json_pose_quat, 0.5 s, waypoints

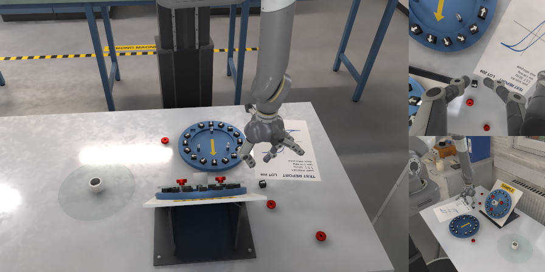R 501 135 819, -1 2 -100, -17 99 2, 28, tips 0 -27 176, 30 124 157, 0 24 178, -30 124 157. Base. Camera 1176 -184 1600, -71 15 -69, 20 98 1
{"arm": {"position": [0.501, 0.135, 0.819], "rotation": [0.005, 0.083, -0.996, -0.011], "gripper": 0.028, "thumb": [0.000, -0.027, 0.176], "index": [0.030, 0.124, 0.157], "middle": [0.000, 0.024, 0.178], "ring": [-0.030, 0.124, 0.157]}, "base": [0.000, 0.000, 0.000]}

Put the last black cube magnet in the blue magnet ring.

{"arm": {"position": [0.543, 0.137, 0.788], "rotation": [-0.001, 0.031, -1.000, -0.008], "ring": [-0.030, 0.124, 0.158]}, "base": [0.000, 0.000, 0.001]}
